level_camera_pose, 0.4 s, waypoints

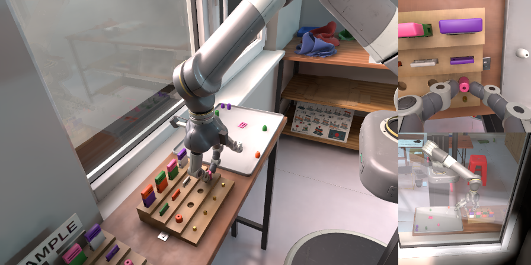R -13 495 542, 3 100 5, 59 -5 81, 13, tips 0 -20 176, 30 118 163, 0 16 178, -30 115 165. Camera 552, -5 56 83, 100 8 0
R497624386503600505559495581013t500500500i500500500m500500500r500500500

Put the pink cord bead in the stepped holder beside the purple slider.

R497625386503600505559495581008t500501500i500500499m500498500r500505495
